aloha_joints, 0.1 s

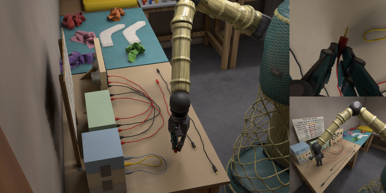R joints 124 11 35 93 -48 -49 17, 792 -34 103, 1 0 -100, 52 -85 1, 13. Torso joints 621. Base. Camera 1555 804 1193, -47 -66 -59, -80 60 -3
[2.156, 0.193, 0.607, 1.618, -0.844, -0.855, 0.302, 0.11, 0.621, 0.000, 0.000, 0.000]

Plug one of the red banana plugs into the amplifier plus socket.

[2.145, 0.175, 0.582, 1.540, -0.790, -0.875, 0.452, 0.00, 0.621, 0.000, 0.000, 0.000]
